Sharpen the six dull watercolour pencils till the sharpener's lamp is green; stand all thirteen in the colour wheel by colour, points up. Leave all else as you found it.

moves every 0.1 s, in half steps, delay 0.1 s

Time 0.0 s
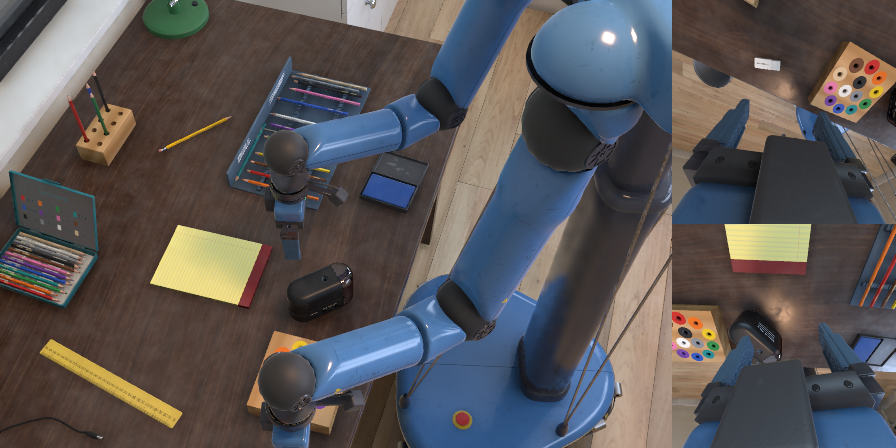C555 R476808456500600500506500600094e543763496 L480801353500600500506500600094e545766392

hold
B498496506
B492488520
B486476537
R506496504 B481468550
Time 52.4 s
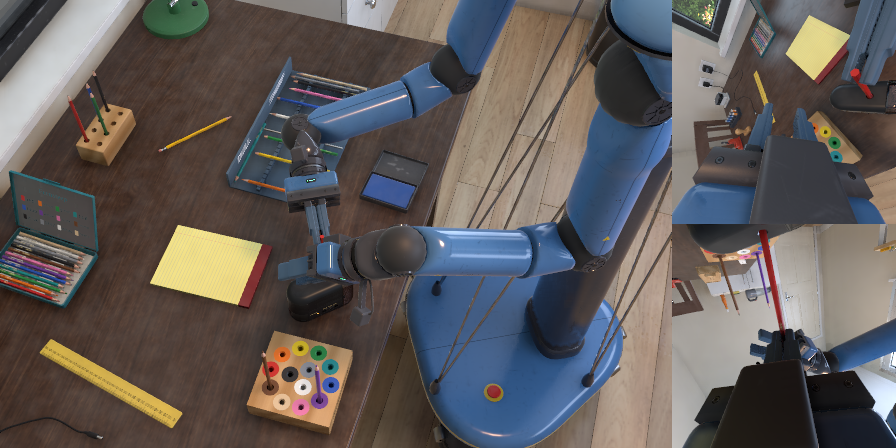C555 R489791438518518403598500518006e553767522 L475786420424561521564573523032e595770424

hold
hold
hold
hold
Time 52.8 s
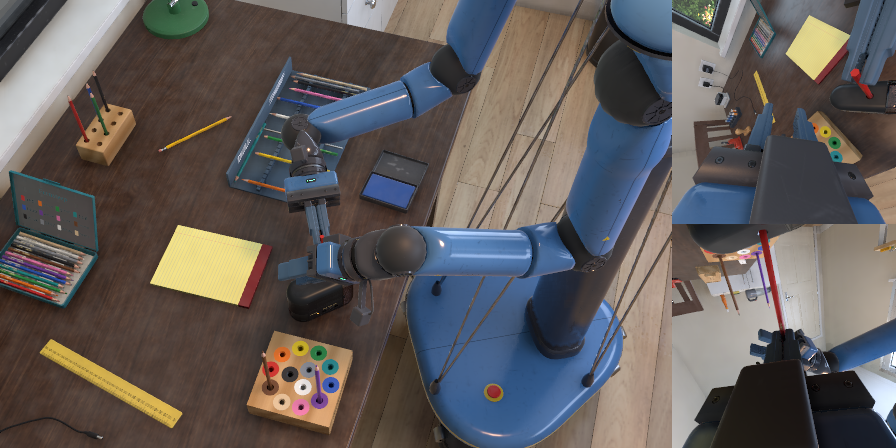C555 R489791438518518403598500518006e553767522 L475786420424561521564573523032e595770424

hold
hold
hold
hold
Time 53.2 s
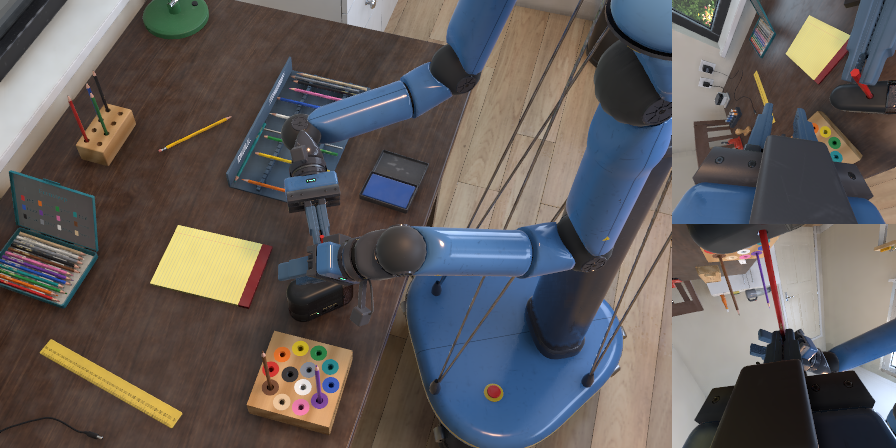C555 R489791438518518403598500518006e553767522 L475786420424561521564573523032e595770424

hold
R501492502 L497502503503500497500
R501476502 L494504507506498493500
R498456501 L491506510511496490500
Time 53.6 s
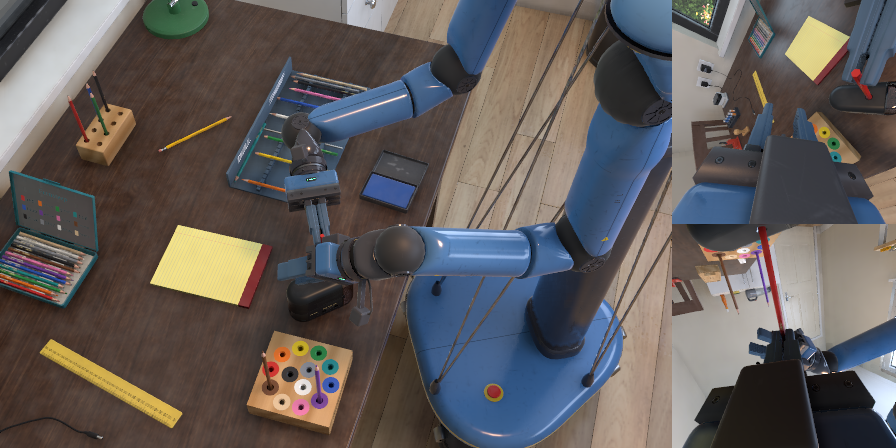C555 R489789438517518403598500518006e553768522 L475786420425562522566571525032e594770424

R497444499501498502500 L488510513518494485500
R499440503497496516500 L482512521524492478500
R498444505497492531500 L480514527528490471500
R495462508496488548500 L478514527529488468500
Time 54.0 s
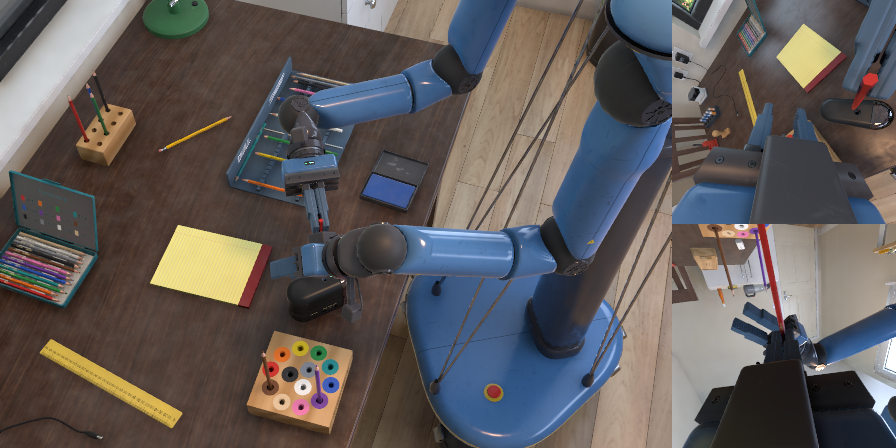C555 R489777438518520404597512521006e553768522 L471789425434570529574554540032e585770422

R494482513494484560500 L479514529531484467500
R494498519496482563500 L479512531532484465500
R494506524496482565500 L479510529531484463500
R495516527498480565500 L481506528529482464500
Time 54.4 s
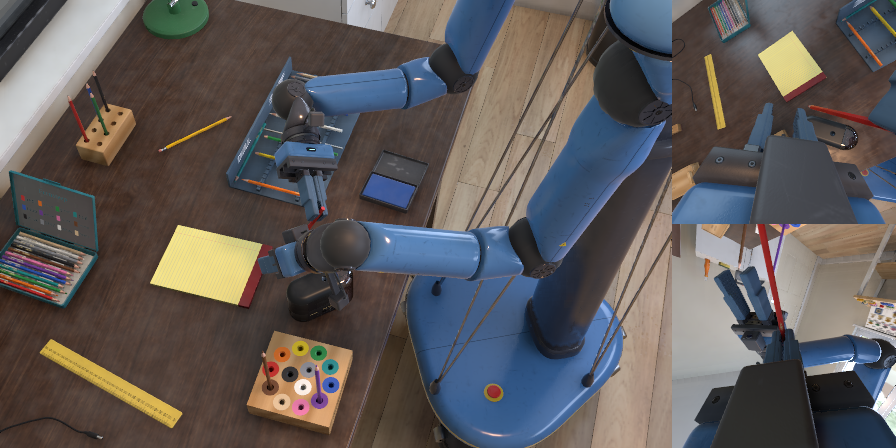C555 R487775442520526405577556531006e552767523 L466791431450577539578522559032e572768420

R495528532499480566500 L483504530527482464500
R495536538500480564500 L484504527527482462500
R497542544502480563500 L486502526526480461500
R496546546502480563500 L490500525524480461500
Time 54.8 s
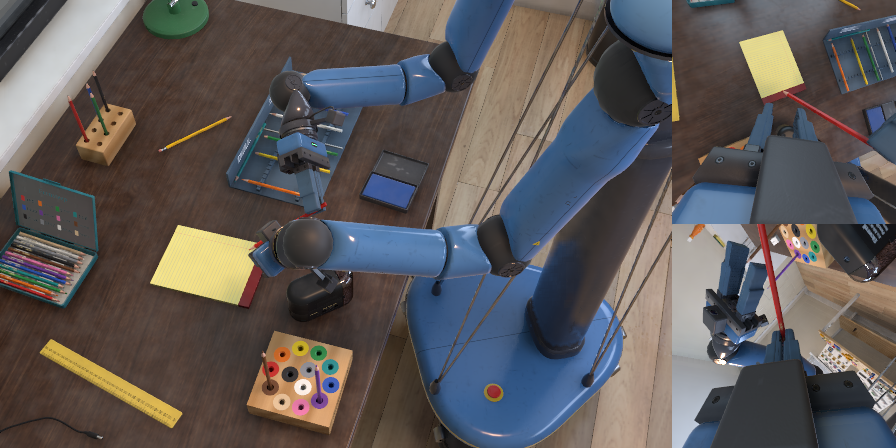C555 R486783450519536408536584540006e552767524 L463792438466580549570486571032e559764419

R495550549504480563500 L492500524524482461500
R495554551506478562500 L492498524522482462500
R493558551508478563500 L492494524522480460500
R491554550508476563500 L493494522521480458500
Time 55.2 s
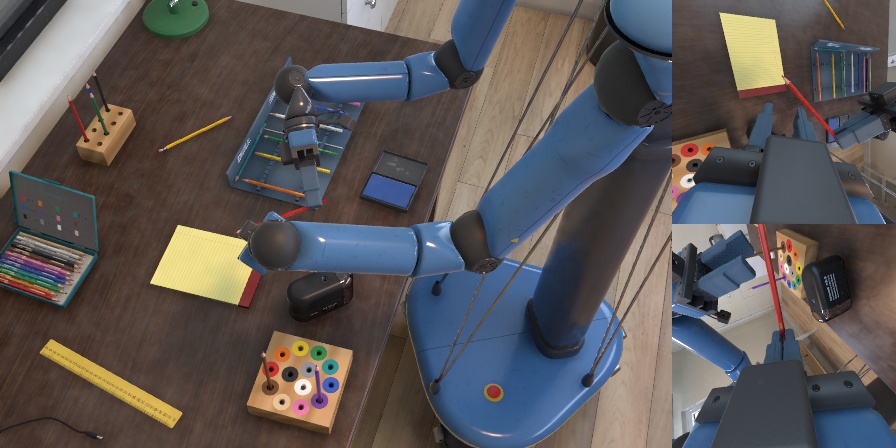C555 R485795462513547413487588545006e556768527 L461792443482579559550455574032e549759418

R488550547510474560500 L495494521519480459500
R485546546513472559500 L496494518516482458500
R484540544515472558500 L498494518516482458500
R484532538513472553500 L499494522516482458500
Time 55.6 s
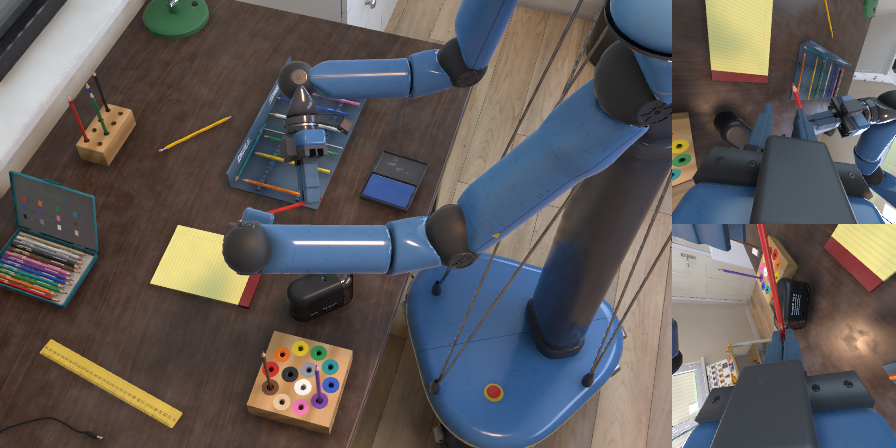C555 R482805472507559420441567544006e557769528 L460791448498573568520434572032e540753417

R488524530511476543500 L500496523516482458500
R491516521509484531500 L501498527513484461500
R493508511505490519500 L504504528510488469500
R497502503503494509500 L505514532504492482500
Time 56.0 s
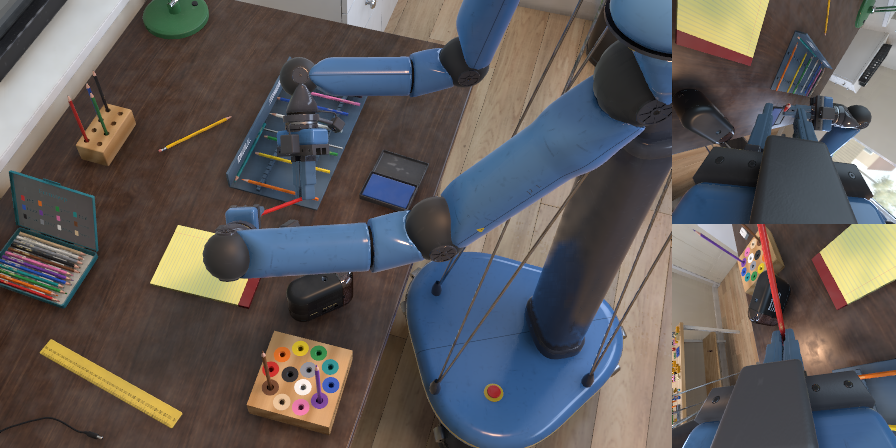C555 R480809477502565424421547539006e558769528 L460791454510565575491425566032e533748417

L506522534502496493500
L503520526
L502512516
R500500500 L500504506
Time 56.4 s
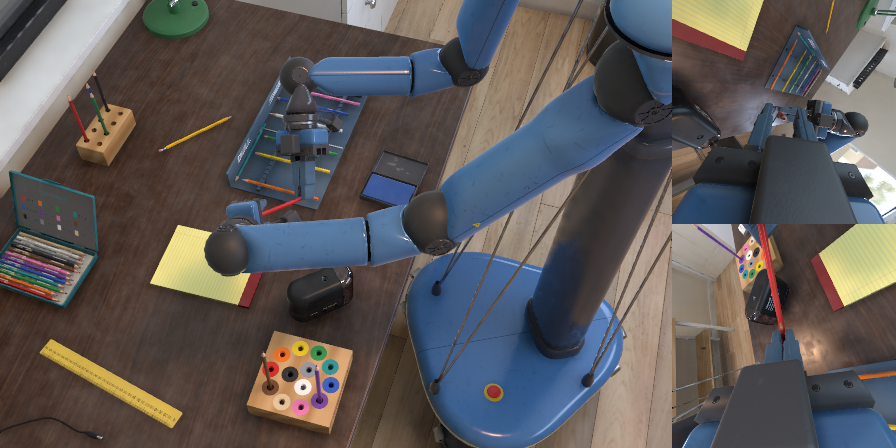C555 R479809477502566425420546538006e558769528 L461794459511564576487425565032e534748420

hold
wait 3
L502500499500500500468
hold
L500500500
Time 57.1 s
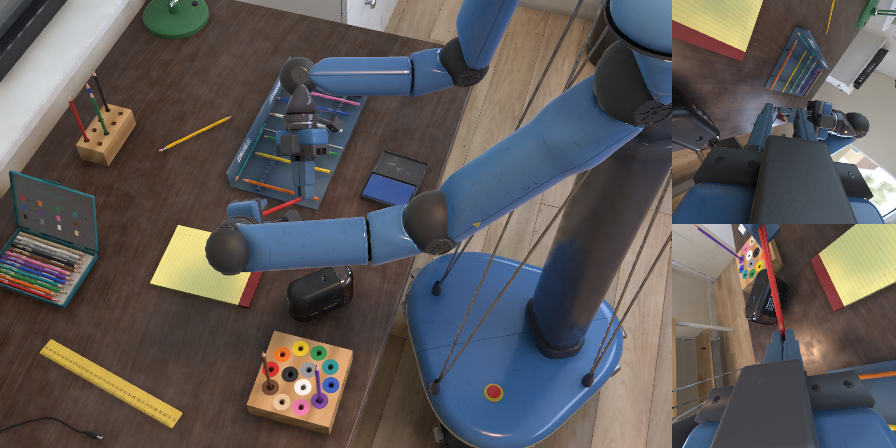C555 R479809477502566425420546538006e558769528 L461795459511564576487425565031e534749420

hold
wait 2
R500498500498500501515
R500498500498500501511
R500498500500500500500
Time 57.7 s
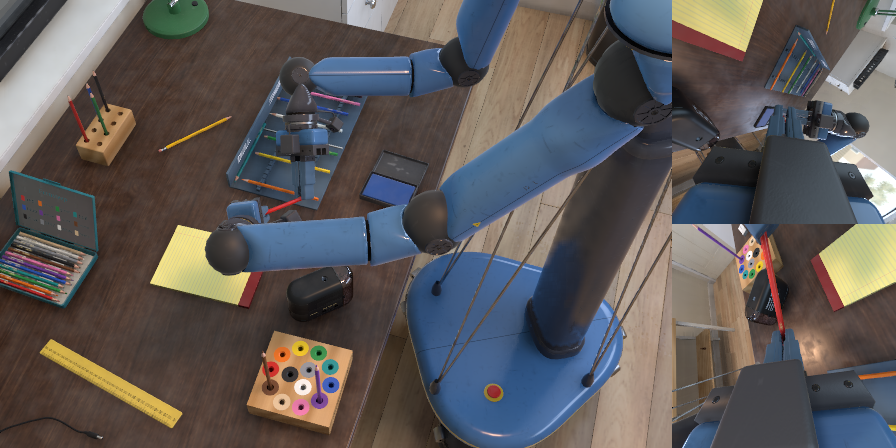C555 R479809477502566425420546538006e558769528 L461795459511564576488425565006e534748420

hold
hold
hold
R502496506 L499498496
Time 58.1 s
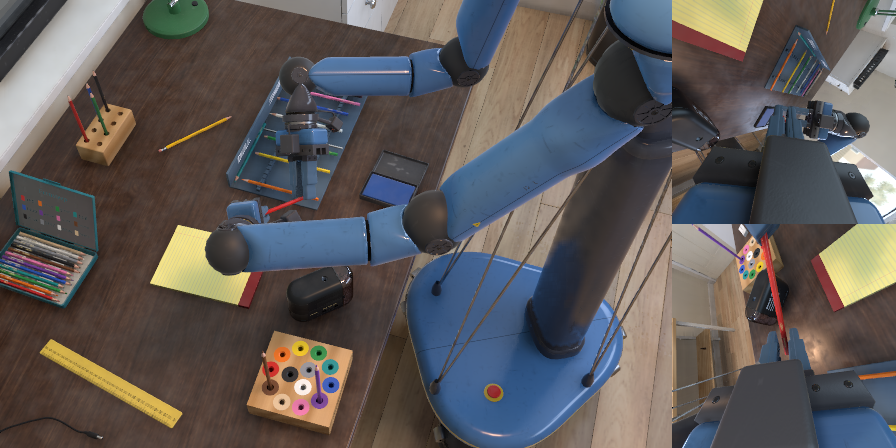C555 R479809477502566425420546538017e558769528 L461795459511564576487425565006e534748420

R502488516 L494494489
R497484537504506499500 L489492483492496501500
R493488567509518495500 L487496477480488503500
R492496593516530492500 L489498470470480505500
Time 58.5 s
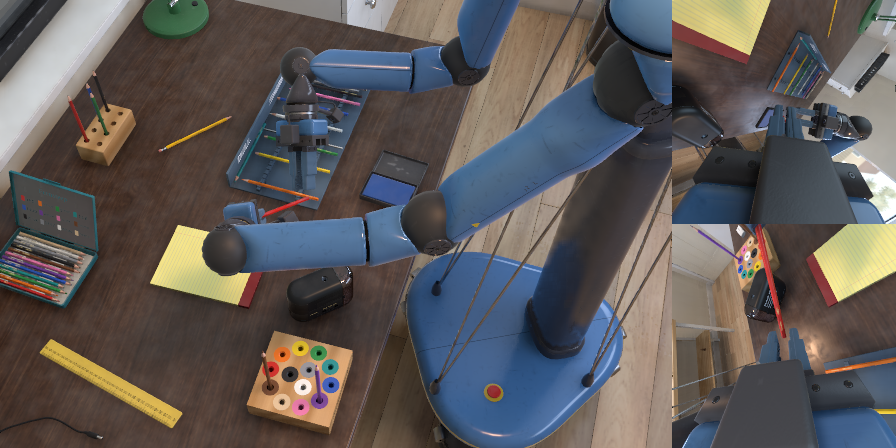C555 R478806486498568427423546545017e559769530 L458794456507569572485430570006e534749419

R493506609523540487500 L492494462464472507500
R497514614529546485500 L491482459461466510500
R506520615530550483500 L487468460461464515500
R512524613532552482500 L485460459459466517500
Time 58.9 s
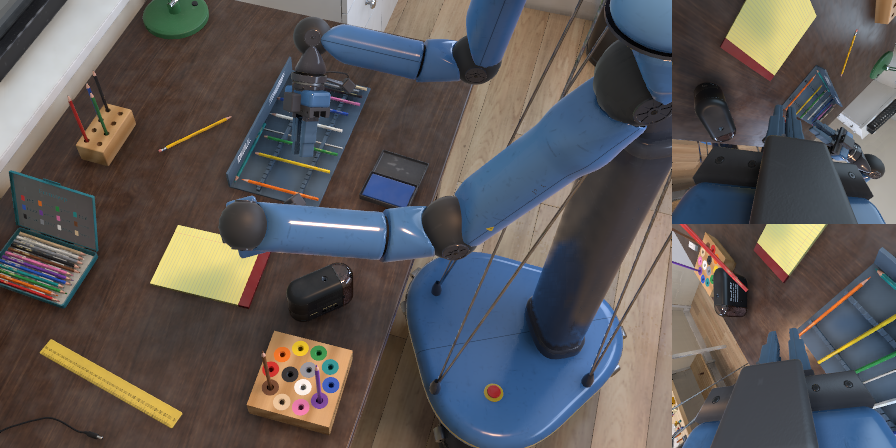C555 R478809510485581444449542575017e565770531 L456790447486587548471450582006e543755422

R516532612532552482500 L486460456458466520500
R517538611532552484500 L491472452458466518500
R522540611531552484500 L498488443457466516500
R526540612529552487500 L507502433455468512500
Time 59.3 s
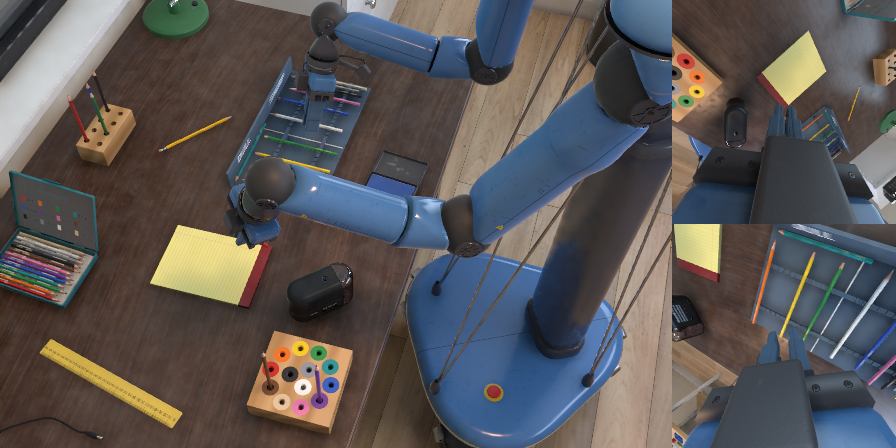C555 R482816535479594471487527596017e571770531 L454784436465593512455472585006e549759425

R528544611530552489500 L518516423455468510500
R530542604528548490500 L525520425458472507500
R532540593526540490500 L525520435465480504500
R529532572521530492500 L521518452473486501500
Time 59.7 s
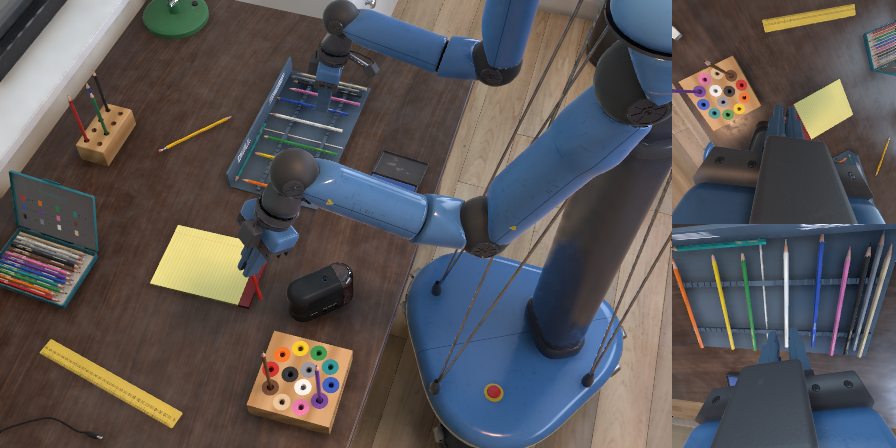C555 R489825557481598498523507597017e574770530 L458788420461589477439493579006e556763427

R519522546514520497500 L516514468483492500500
R509512524508512499500 L509508484491496499500
R503504509
hold
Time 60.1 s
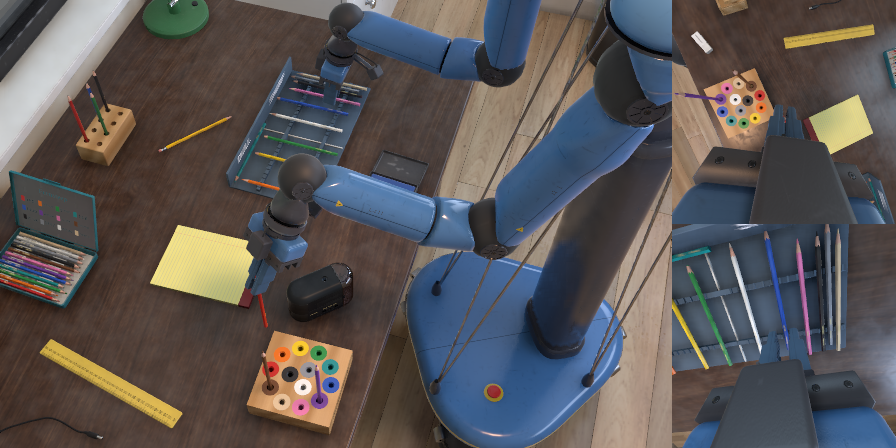C555 R492829564483598506533500594017e575770529 L461790415462587468436500576005e559764427

L501500502500500500500
hold
hold
hold
R492504503 L502500489
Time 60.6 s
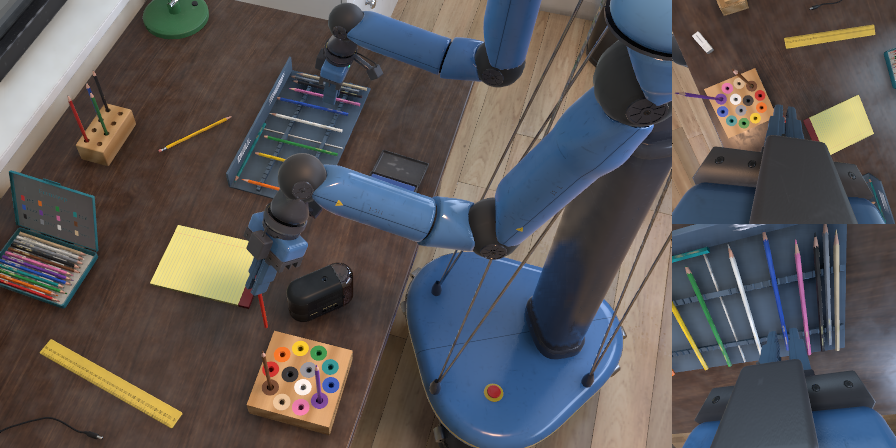C555 R492829564483598506533500594017e575770529 L461790416462587468435500576006e559764427

R484510504 L503500473
R481520505 L505502451
R483530506 L507504433
R489534504 L507506433
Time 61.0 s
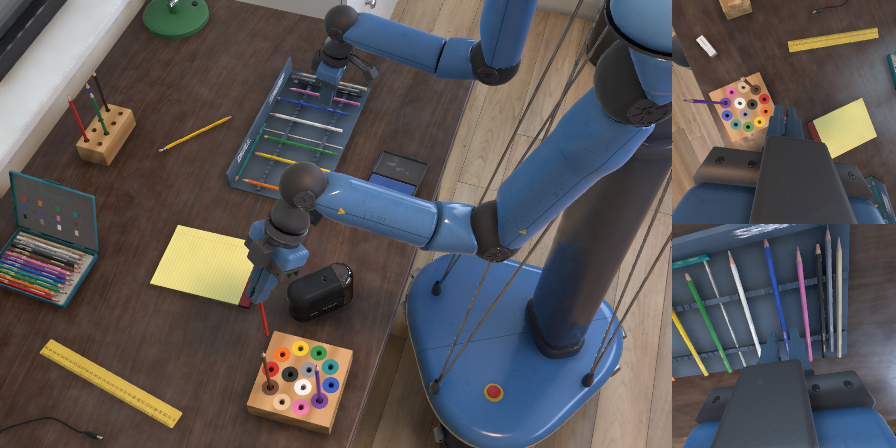C555 R488832565483598506533500594017e571770531 L462790408462587468436500576006e560764424

R496534500 L507508444
R499526498 L505512466
R500516500 L503516486
R501508502 L502518495
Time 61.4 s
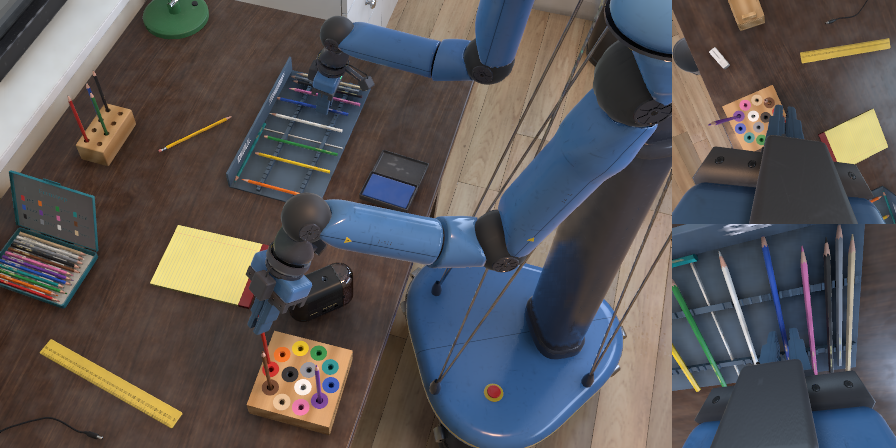C555 R487839565483598506533500594017e570770531 L462792398462587468436500576006e562765422

L500520500
R500500500 L500522500
L500522500
L500526500
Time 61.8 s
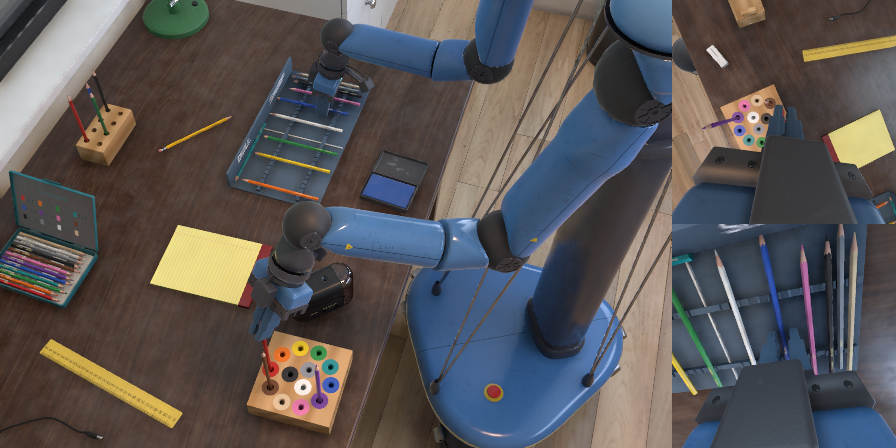C555 R487839565483598506533500594017e570770531 L463797397462587468436500576006e563765422

L502532499
L502532499
L501526502
L501514502
